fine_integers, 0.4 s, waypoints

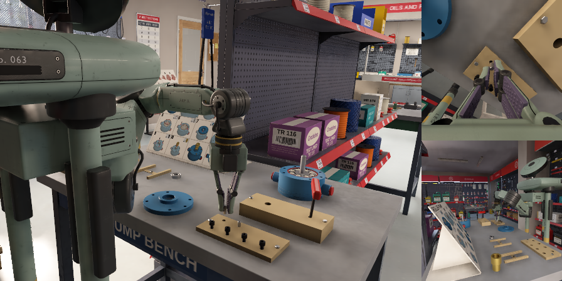R 459 -147 59, 1 0 -100, 67 -74 1, 7. Base. Camera -161 -561 399, 78 58 -24, 61 -79 3
45894,-14726,5920,29278,11279,69,736,0,0,0

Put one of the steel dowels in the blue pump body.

49822,-14651,9690,29284,11277,97,775,4,3,0
